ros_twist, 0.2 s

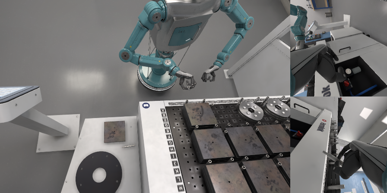R 528 -117 304, 96 -12 -24, 21 88 42, 2, tips 18 34 107, 20 57 107, 6 45 63. L 458 163 117, 80 -17 -58, 21 98 0, 15, tips 17 -26 106, 17 -68 108, 6 -44 74. Base. Camera 797 -618 1217, -32 21 -92, 33 94 10

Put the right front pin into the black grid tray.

right_twist: {linear: {x: 0.122, y: 0.098, z: 0.174}, angular: {x: -0.13, y: 0.05, z: -0.45}}
right_gripper: {position: 0.000}
right_thumb: {thumb_x: 0.000, thumb_y: 0.000, thumb_z: 0.000}
right_index: {index_x: 0.000, index_y: 0.000, index_z: 0.000}
right_middle: {middle_x: 0.000, middle_y: 0.000, middle_z: 0.000}
left_twist: {linear: {x: 0.000, y: 0.000, z: 0.000}, angular: {x: 0.00, y: 0.00, z: 0.00}}
left_gripper: {position: 0.016}
left_thumb: {thumb_x: 0.000, thumb_y: 0.000, thumb_z: 0.000}
left_index: {index_x: 0.000, index_y: 0.000, index_z: 0.000}
left_middle: {middle_x: 0.000, middle_y: 0.000, middle_z: 0.000}
cmd_vel: {linear: {x: 0.000, y: 0.000}, angular: {z: 0.00}}
